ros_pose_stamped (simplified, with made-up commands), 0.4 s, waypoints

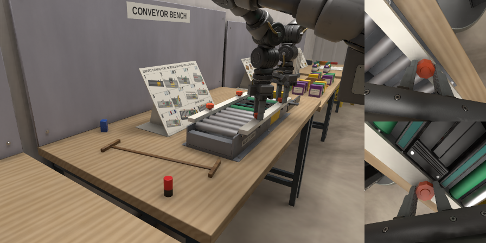R 420 -228 933, 0 0 -100, 89 -46 0, 31. L 389 71 934, 0 0 -100, -72 70 0, 30. Base. Camera 6 923 1214, 63 -70 -33, -74 -67 1
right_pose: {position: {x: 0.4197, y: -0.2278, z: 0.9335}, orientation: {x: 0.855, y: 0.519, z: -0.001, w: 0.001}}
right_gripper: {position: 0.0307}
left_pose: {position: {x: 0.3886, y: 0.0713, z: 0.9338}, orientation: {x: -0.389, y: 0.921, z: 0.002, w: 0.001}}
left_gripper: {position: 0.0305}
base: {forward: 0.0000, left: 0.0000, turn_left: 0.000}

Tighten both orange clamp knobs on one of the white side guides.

right_pose: {position: {x: 0.4199, y: -0.2278, z: 0.9333}, orientation: {x: 0.931, y: 0.366, z: -0.001, w: 0.001}}
right_gripper: {position: 0.0015}
left_pose: {position: {x: 0.3886, y: 0.0699, z: 0.9338}, orientation: {x: -0.387, y: 0.922, z: 0.000, w: 0.001}}
left_gripper: {position: 0.0014}
